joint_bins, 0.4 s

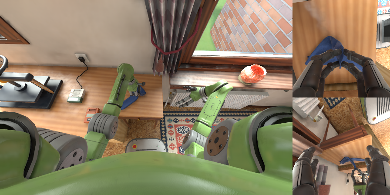R joints 33 -27 59 74 164 135 -44, 438 -270 872, 26 48 -84, -87 50 1, 126, tips 18 -74 147, 18 74 147, -18 74 147, -18 -74 147. L joints -13 -17 79 34 47 -114 41, 495 62 843, 1 -17 -99, -98 18 -4, 0, tips 19 10 145, 18 -6 143, -18 -9 145, -18 7 144. Torso joints 719. Base. Camera 96 -2 1545, 45 -1 -89, -2 -100 0

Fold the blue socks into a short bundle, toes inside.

128 128 128 128 128 128 128 255 128 128 128 128 128 128 128 128 128 128 128 128 131 108 128 148 124 129 82 0 128 128 128 128 128 128 128 128 128 128 128 128 128 128 128 128
